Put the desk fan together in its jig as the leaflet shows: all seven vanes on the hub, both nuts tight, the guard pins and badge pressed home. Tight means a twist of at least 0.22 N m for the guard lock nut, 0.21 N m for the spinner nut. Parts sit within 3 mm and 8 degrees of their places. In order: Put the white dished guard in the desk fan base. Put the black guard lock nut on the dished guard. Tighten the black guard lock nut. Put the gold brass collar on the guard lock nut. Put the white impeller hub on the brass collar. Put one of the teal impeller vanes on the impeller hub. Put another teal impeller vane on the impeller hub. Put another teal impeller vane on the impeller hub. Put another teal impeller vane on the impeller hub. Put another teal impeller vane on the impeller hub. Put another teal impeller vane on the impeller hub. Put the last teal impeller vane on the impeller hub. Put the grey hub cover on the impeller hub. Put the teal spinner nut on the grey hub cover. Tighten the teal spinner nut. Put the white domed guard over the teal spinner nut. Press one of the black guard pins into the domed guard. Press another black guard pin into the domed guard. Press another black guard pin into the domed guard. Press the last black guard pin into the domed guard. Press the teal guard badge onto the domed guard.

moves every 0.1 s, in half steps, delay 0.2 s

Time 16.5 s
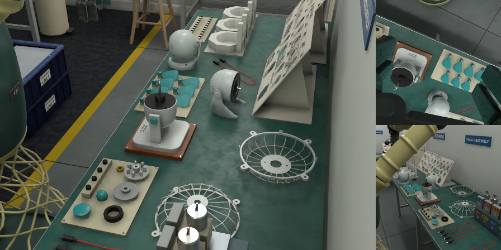C534 R434621566500600500515500599112e428553447

hold
R508500503
R521502511500500497500
R537502517499500493500
R551500524498500491500
R564498531499500490500
R575500537499500490500
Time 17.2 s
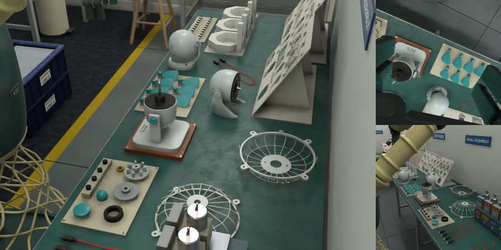C534 R442621570504600499515500599112e430553451

R582502539499500487500
R584506542498500486500
R583508544498500486500
R581506545498500486500
R582506542501500486500
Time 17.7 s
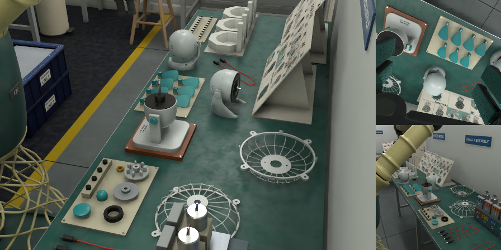C534 R464622580514599497515501599112e435555464

R579506539501500486500
R579512536499500484500e508504550
R579516536498500483500
R578520538498500483500
R579524539498500483500
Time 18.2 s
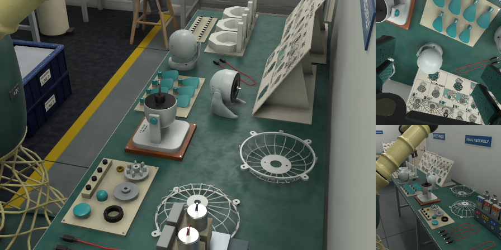C534 R484624590524597496515501599112e438557475

R580528538499500482500
R579530536499500482500
R578534535498498480500
R578536532498498480500
R579538533498500480500
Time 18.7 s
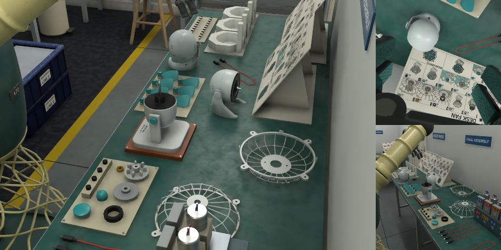C534 R508632601540591493515501599112e443564493

R580538535498500480500
R579540536498500480500
R578544535500500479500
R568542530498498480500
R558536525498498483500
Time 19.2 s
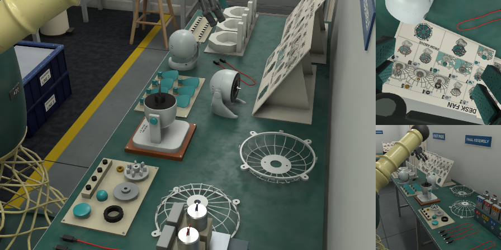C534 R530643610555583491515501599112e447574508

R547526519501500486500
R533518516501500489500
R521510511
hold
hold
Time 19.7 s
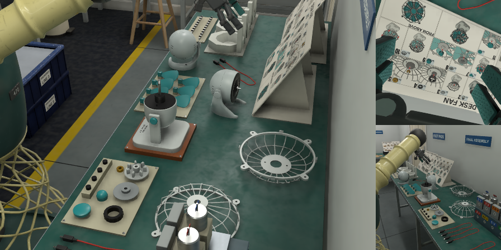C534 R541650615563577490515500599112e448581517

hold
R500500497
R499496484500500503500
R500492467500500506500
R500492449502500509500
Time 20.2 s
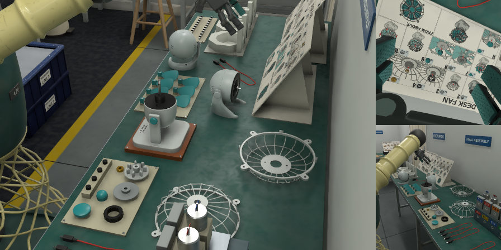C534 R541650614563577490515500599112e449580516

R497496435502500514500
R498492418503500519500
R497490405503500521500e507486410
R498488399503500521500
R498490399502500520500
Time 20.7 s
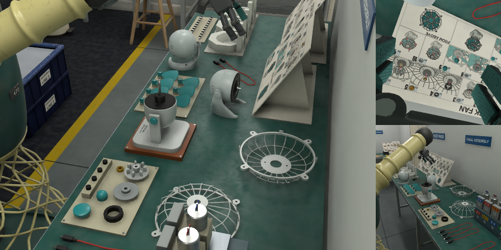C534 R541648594552585492515500599112e451577497

R495496402502500520500
R492502405503500521500
R492504405503500521500
R495508402502500520500
R495508402501502518500
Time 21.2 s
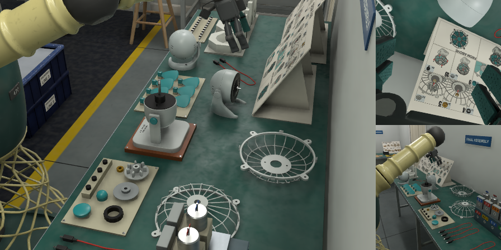C534 R539647567536593495514500599112e451578472

R490510403501502518500
R487510406503500519500
R489512405503500519500
R493518406502500517500
R494522408502500517500
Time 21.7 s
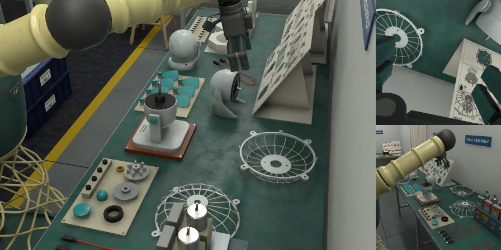C534 R537649541520598498515499599112e449582450

R493520409502500517500
R493518409501500516500
R491516419501500516500
R492514432499500514500
R495510447501500510500
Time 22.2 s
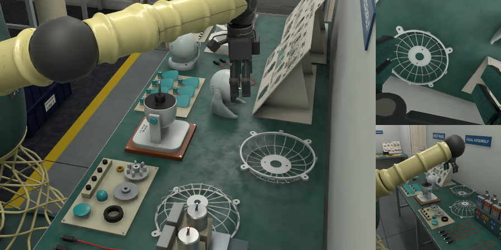C534 R535655516506600500514499599112e445588432

R496508460501500507500
R497504479
hold
hold
hold
